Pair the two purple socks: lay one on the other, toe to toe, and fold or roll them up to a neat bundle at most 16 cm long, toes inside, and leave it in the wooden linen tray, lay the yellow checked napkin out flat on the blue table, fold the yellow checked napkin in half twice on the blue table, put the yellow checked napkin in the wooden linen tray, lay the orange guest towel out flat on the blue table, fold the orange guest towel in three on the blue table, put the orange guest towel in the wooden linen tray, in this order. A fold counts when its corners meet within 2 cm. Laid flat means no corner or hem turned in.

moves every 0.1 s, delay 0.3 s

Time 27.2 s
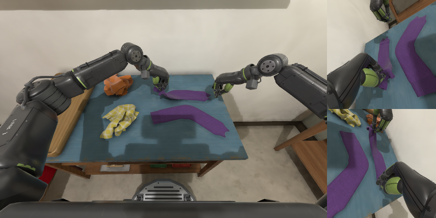C551 R569600349500600500422500563000t515553620i522549624m505551625r488551622l472553610e628562271 L500600360499600502407500463000t517453621i516441626m504448624r488450622l473448610e418560306 E500551

hold
L500499499499500500500
R499498499 L499499499
hold
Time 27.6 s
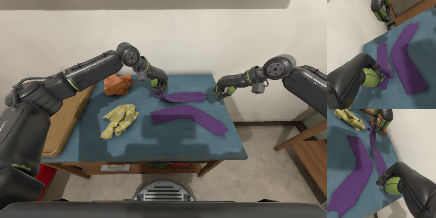C551 R568598344500600500422500562000t515553620i522549624m505551625r488551622l472553610e629561269 L499598355500600500407500463000t517453621i516441626m504448624r488450622l473448610e416560305 E500551

hold
L499499500
hold
L500499500
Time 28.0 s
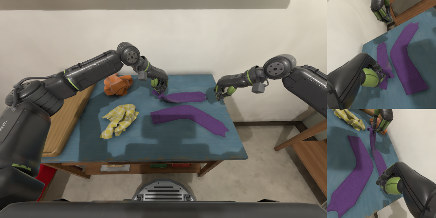C551 R568598344500600500422500562000t515553620i522549624m505551625r488551622l472553610e629561269 L499598355499600499407499463000t517453621i516441626m504448624r488450622l473448610e416560305 E500551

hold
L499499499
hold
R497502505500497500500t504518490i498488494m500494496r500501500l500501500
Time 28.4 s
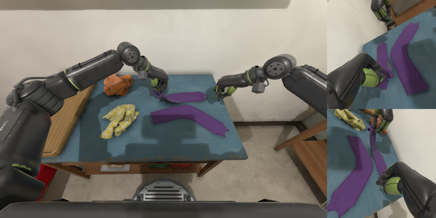C551 R568598344500600500422500562000t515553620i522549624m505551625r488551622l472553610e629561269 L500598356499600499407499463000t517453621i516441626m504448624r488450622l473448610e416560305 E500551

R493507514500492500500t502504497i498497497m500500498r500504500l500504500
R489512524500489500500t500483503i498508500m500511501r500507499l500509500e483507527
R485514531500488500500t500475505i498514502m500510501r500512500l500513500
R484517534501488500500t501475506i499515503r500511500l500508500
R484519535501488500500t501471506i500516503m500512502r500513500l500512500
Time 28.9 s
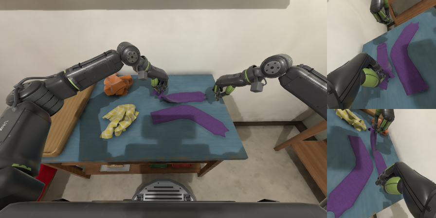C551 R566601350500600499416500554000t514554619i522550623m504553624r488555621l472557609e625563276 L499598356499600499407499463000t517453621i516441626m504448624r488450622l473448610e416560305 E500551

R485520535501488500500i499513501m500511501r500508500l500508500
R485519533501488499500t500485500i500514500m500514500r500511500l501511500
R488518527501488499500t500493500i500508500m500509500r500505500l500505500
R491516520501488500500t500488500i500512500m500513500r500511500l501509500
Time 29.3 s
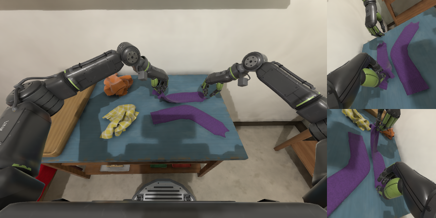C551 R560609364499600499408500540020t515529624i521564625m504563625r488568621l472570610e612568291 L500598355499600499407499463000t517453621i516441626m504448624r488450622l473448610e416560305 E500551

R494514512501491500500l500508500
R496513506501495499500
R498512503
R499511501500500500500
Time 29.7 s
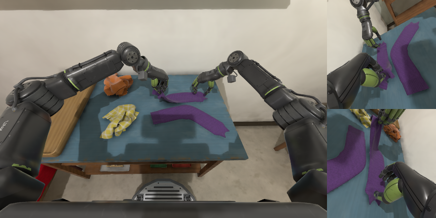C552 R555618375499600500402499522051t515514624i521580625m504580625r488580622l473582610e597570300 L500598355500600499407499463000t517453621i516441626m504448624r488450622l473448610e416560305 E500551

R499510501
R499509501
R499507501
R499505500
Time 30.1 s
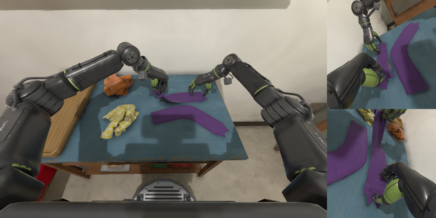C551 R555623376500600500402500520056t515511624i521582625m504582625r488582621l473584610e594572302 L500598355500600499407499463000t517453621i516441626m504448624r488450622l473448610e416560305 E500551

R499503499t500504500i500499500m500499500r500494500l500495499
R499501499t500509500i500496500m500498500
Rt501515499i500493500m500496500
R498499500t501515498i500492499m500495499r500498500l500498500
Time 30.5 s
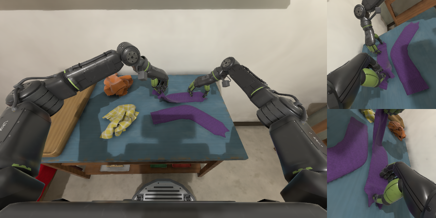C551 R555626377500600500402500520056t515511624i521582625m504582625r488582621l473584610e592573302 L500598355500600499407499463000t517453621i516441626m504448624r488450622l473448610e416560305 E500551

Rt501512498i500492499m500494499r500496500l500496500
R498499499t500509498i500493499m500494499r500495500l500494500
R498499499t500506499i500494500m500495500r500494500l500494500
R498499499t500505499i500495499m500495500r500495500l500495500
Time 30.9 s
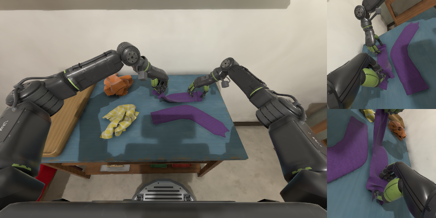C551 R554626377500600500402500520034t516527623i521575625m504578625r488576622l473578609e592573303 L500598355500600499407499463000t517453621i516441626m504448624r488450622l473448610e416560305 E500551

R498499499t500504499i500495499m500496500r500495500l500496500
R497499499t500504500m500496500l500496500
Rt500503500i500497500m500497500r500497500
R498499499t500503500i500497500m500497500r500497500l500497500
